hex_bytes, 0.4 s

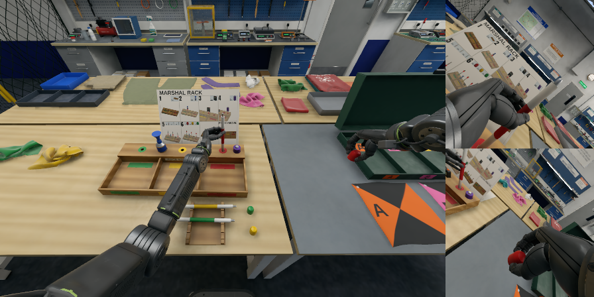R 397 362 333, 0 100 0, -4 0 100, 18, tips 12 24 104, 20 53 105, 5 54 105, -9 36 47, -19 35 43. L -6 455 564, 84 1 54, 54 1 -84, 9, tips 12 -26 105, 17 -47 106, 3 -48 105, -11 -49 102, -23 -43 92. Base. Head 0 45. Camera 639, 0 71 71, 100 0 0

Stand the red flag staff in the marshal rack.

800800800800800800F7981280B7F68008008008008008008008008008008008007957FB807800800800FFF80080080080080080080A7FA80E800800800800800800800800800800800
